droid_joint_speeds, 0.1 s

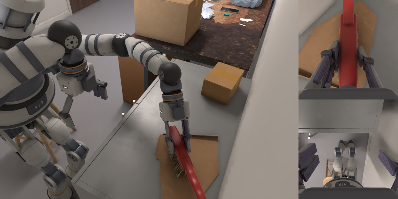R joints 150 14 89 79 122 104 -112, 405 -34 197, 0 0 -100, 0 -100 0, 120. L joints 126 17 83 48 -69 -61 -19, 663 63 69, 38 -42 -82, -74 -67 0, 35. Torso joints 358. Camera 769 -327 646, -35 64 -69, 88 47 -1

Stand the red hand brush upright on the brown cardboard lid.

[0.00, 0.00, 0.00, 0.00, 0.00, 0.00, 0.00, 0.00, -0.03, 0.04, -0.04, 0.10, -0.02, 0.07, 0.05, 0.79, 0.000]
